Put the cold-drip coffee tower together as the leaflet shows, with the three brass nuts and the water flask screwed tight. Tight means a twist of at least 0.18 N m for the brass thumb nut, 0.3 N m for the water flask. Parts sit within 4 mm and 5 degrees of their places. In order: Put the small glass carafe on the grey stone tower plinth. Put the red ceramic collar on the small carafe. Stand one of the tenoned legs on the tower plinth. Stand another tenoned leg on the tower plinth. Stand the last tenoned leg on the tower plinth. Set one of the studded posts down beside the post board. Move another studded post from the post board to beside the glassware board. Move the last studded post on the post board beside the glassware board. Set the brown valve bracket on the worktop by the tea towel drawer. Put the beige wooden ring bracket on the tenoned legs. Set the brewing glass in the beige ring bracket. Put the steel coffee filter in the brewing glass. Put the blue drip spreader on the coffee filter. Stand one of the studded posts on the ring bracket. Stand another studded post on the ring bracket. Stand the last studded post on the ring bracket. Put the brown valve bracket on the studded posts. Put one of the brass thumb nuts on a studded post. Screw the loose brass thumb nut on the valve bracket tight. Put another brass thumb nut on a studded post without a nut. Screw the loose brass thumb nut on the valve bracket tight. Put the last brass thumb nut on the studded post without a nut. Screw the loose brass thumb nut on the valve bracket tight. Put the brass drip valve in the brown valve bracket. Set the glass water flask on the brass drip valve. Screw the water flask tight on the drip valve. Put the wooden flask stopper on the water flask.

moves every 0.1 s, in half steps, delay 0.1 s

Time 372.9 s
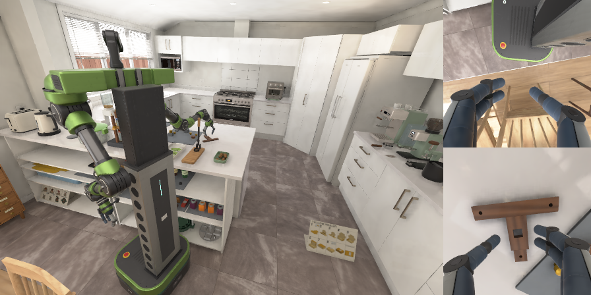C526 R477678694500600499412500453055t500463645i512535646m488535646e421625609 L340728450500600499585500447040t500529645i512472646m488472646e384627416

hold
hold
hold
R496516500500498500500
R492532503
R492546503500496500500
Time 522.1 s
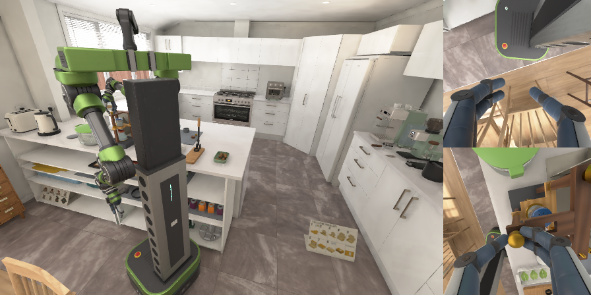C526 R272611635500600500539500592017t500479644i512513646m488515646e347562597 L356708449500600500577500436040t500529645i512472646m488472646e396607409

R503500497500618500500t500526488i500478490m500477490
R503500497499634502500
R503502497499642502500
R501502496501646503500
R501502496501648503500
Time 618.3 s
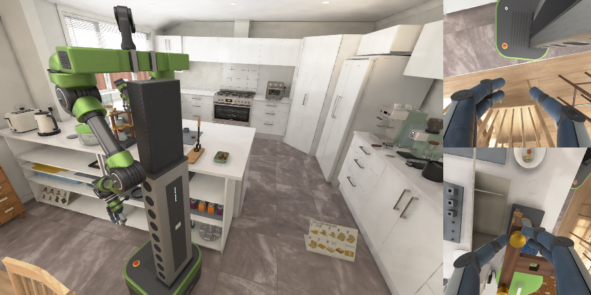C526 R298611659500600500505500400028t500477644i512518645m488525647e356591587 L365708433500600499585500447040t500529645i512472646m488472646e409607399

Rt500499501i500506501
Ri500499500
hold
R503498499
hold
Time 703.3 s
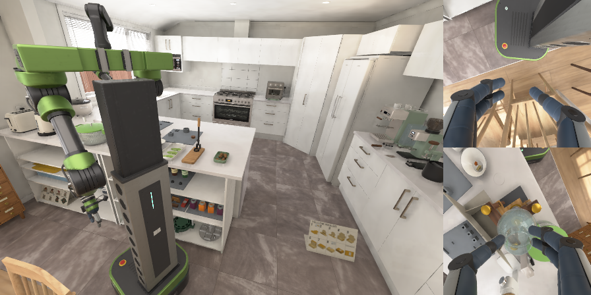C526 R276586650500600499437499423040t500471644i512527646m488530647e326558584 L334708433500600500577500436040t500529645i512472646m488472646e374607393

R504498500503368499500t500495501
R504498500502366501500
R504498500502366501500i500502501m500501500
R504498500502372501500t500504500i500497500m500496500
R503498499502404501500t500511500i500489500m500489500
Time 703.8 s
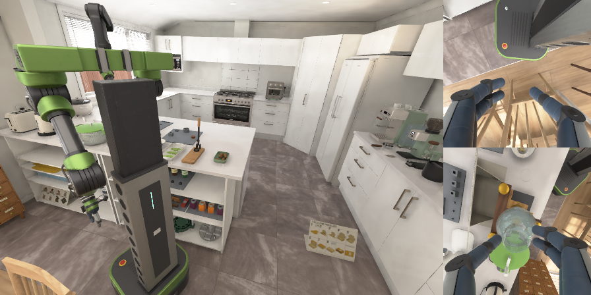C526 R276586650500600499520499402049t500466645i512533646m488532647e332575583 L334708433500600500577500436040t500529645i512472646m488472646e374607393

R503496499t500506500i500496500m500496500
R503496499501476503500t500506498i500495499m500495499
Rt500516494i500489497m500487496
Rt500527488i500480493m500478492
Rt500527489i500479493m500477492
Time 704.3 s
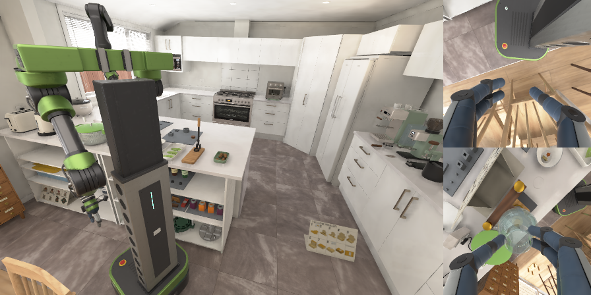C526 R277586650500600500551500414035t500474644i512525646m488527646e336579585 L334708433500600499577500436040t500529645i512472646m488472646e374607393

Rt500528488i500477492m500474491
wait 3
R501494496
R501492496
hold
hold
R501494498500498500500
hold
R501496498
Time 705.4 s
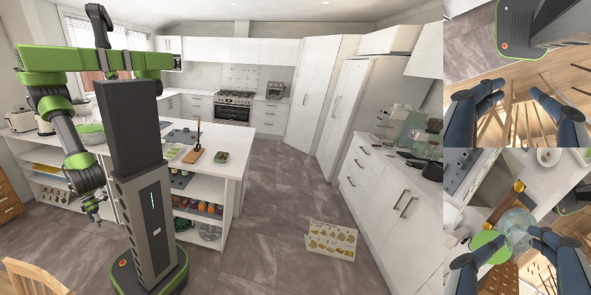C526 R277586650500600500551500414033t500475644i512525646m488526646e336579585 L334708433500600499577500436040t500529645i512472646m488472646e374607393

R501498498500506500500
R501498496500540500500
R501498496500580500500
R501498496502612501500
R501496496503628499500
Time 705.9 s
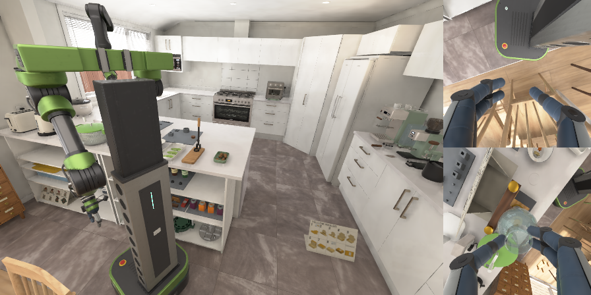C526 R277586650500600499530499405033t500475644i512525646m488526646e335578584 L335708433500600499577500436040t500529645i512472646m488472646e374607393

R501496496503634499500
R501496498501636498500
R503496499501638498500
R504496500501630498500t500521493i500483495m500480494
R504496500503596499500t500507498i500494498m500493498
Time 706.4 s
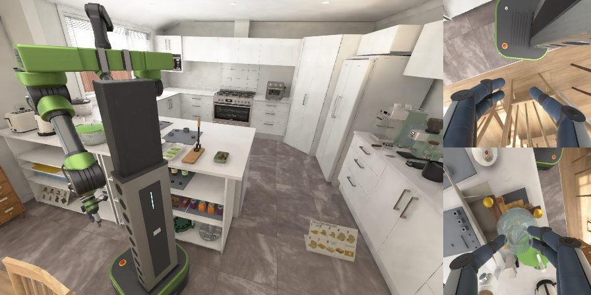C526 R276586650499600499444499417033t500475644i512525646m488526646e328565583 L334708433500600499577500436040t500529645i512472646m488472646e374607393

R505494498503548499500t500499500i500501500m500501500
R505496498503484499500t500498500i500502500m500502500
R505496498500432500500t500497500i500503500m500503500
R503498497500394500500t500497500i500504500m500504500
R503498497500376500500t500497500m500503500
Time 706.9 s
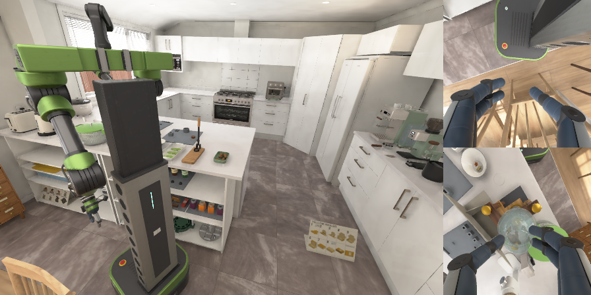C526 R276586650500600500436499423040t500471644i512528646m488529646e327558584 L334708433500600500577500436040t500529645i512472646m488472646e374607393

R505500498502368501500
R504498500502366501500
R504498500502366501500
R503498499502370501500t500501501i500498500m500497500
R503498499502402501500t500509501i500491500m500489500
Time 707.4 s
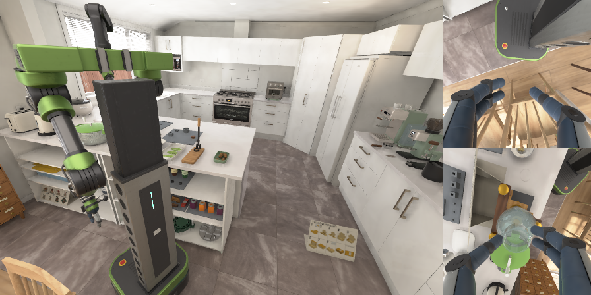C526 R277586650500600499519499402045t500469644i512530646m488532646e332575583 L334708433500600500577500436040t500529645i512472646m488472646e374607393

R503496499502440501500t500505500i500496500m500495499
Rt500515496i500489498m500489497
R501498498501490503500t500525490i500482494m500481494
Rt500528488i500479493m500478493
R501498496499502502500t500529488i500477492m500475492
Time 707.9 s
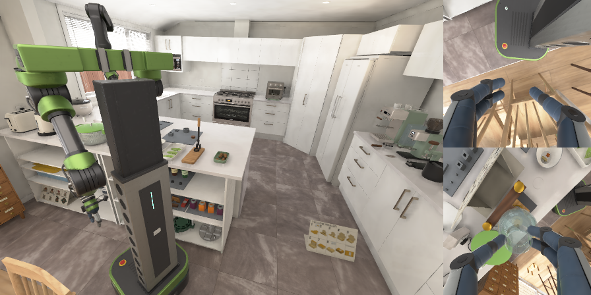C526 R277586650500600500551500414034t500475644i512525646m488527646e336579585 L334708433500600499577500436040t500529645i512472646m488472646e374607393

R501498496500536500500
R501498496500576500500i500477492
R501498498500610500500m500474491
R501498498500628500500
R499498497503634499500
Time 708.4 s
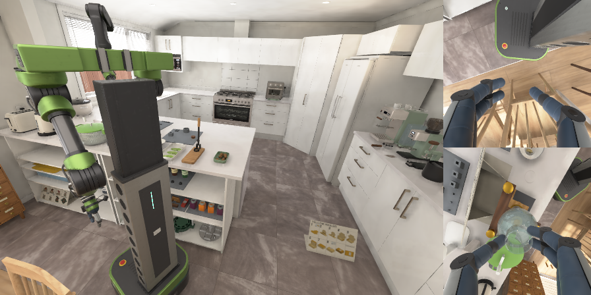C526 R277586650500600499516499401033t500475644i512524646m488526646e334577584 L335708433500600499577500436040t500529645i512472646m488472646e374607393

R501498498503638499500
R501498498503638499500
R503498499501634498500t500523491i500481494m500479493
R503498499501600496500t500509497i500493498m500492498
R503496499501554496500t500499500i500501500m500501500
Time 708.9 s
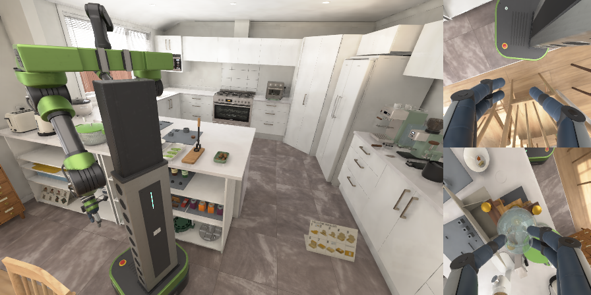C526 R276586650499600499432499426033t500475644i512524646m488527646e327561584 L334708433500600500577500436040t500529645i512472646m488472646e374607393

R503498497503490499500t500498500i500502500m500502500
R503496497500436500500t500498500i500503500m500503500
R505498498500396500500t500497500i500504500m500504500
R505498498500376500500t500495500i500505500m500504500
R505498498502368501500t500494501i500505500
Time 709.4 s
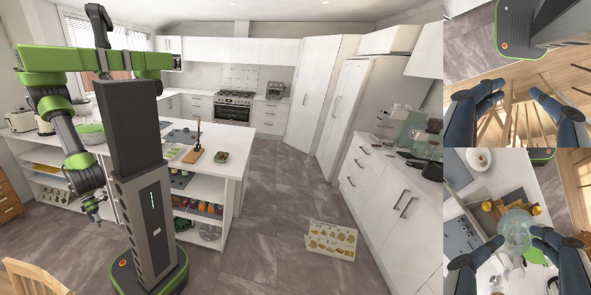C526 R276586650500600499448499415042t500471644i512529646m488531646e327561584 L334708433500600500577500436040t500529645i512472646m488472646e374607393

R504498500502366501500t500496501
R504498500502366501500
R504498500502368501500t500502501i500498501m500498501
R503496499502398501500t500510501i500490501m500490501
R502494501501436503500t500512500i500489500m500488500
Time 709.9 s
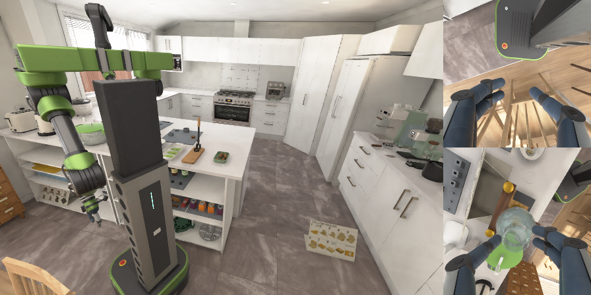C526 R276586650501600499534499406047t500467645i512531646m488532647e333577584 L334708433500600500577500436040t500529645i512472646m488472646e374607393

R503496499t500507499i500495499m500494499
R503498499t500515494i500490497m500489496
Rt500526488i500481493m500480492
R503498497502502501500t500529486i500478492m500477491
R503498497502532501500t500530487i500475491m500474491
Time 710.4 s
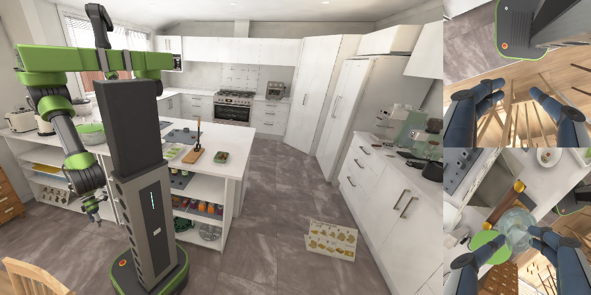C526 R277586650500600499551500414034t500475644i512525646m488526646e336579585 L334708433500600499577500436040t500529645i512472646m488472646e374607393

R501498496500572500500t500529488
R501498496500608500500t500527489i500476492
R499498497500626500500t500521492i500481494m500479493
R499498497503634499500t500524491i500479494m500477493
R500498500503636499500t500527489i500477492m500475491
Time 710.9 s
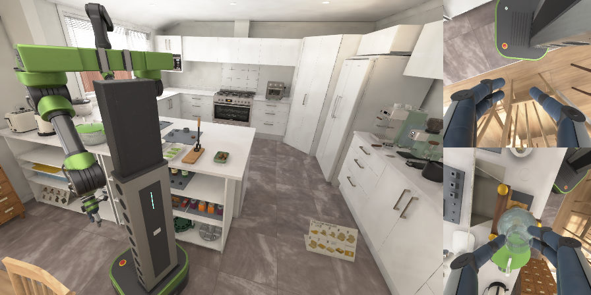C526 R277586650499600499500499400034t500475644i512525646m488527646e332576583 L334708433500600499577500436040t500529645i512472646m488472646e374607393

R501498498503638499500t500529488i500476492m500473491
R502498501501634498500
R504498500501604496500
R504498500501564496500t500527489i500477492m500474491
Rt500521492i500481494m500479493
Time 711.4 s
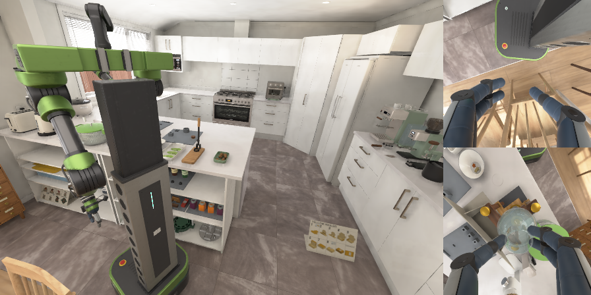C526 R276586650500600499425499434033t500475644i512525646m488526646e326557585 L334708433500600500577500436040t500529645i512472646m488472646e374607393

Rt500520494i500483495m500480494
Rt500523492i500481494m500478493
Rt500526490i500478493m500476492
Rt500524491i500480494m500478493
Rt500510497i500492498m500491498
R503498499502496501500t500499500i500501500m500501500
R503498499502466501500t500498500i500502500m500502500
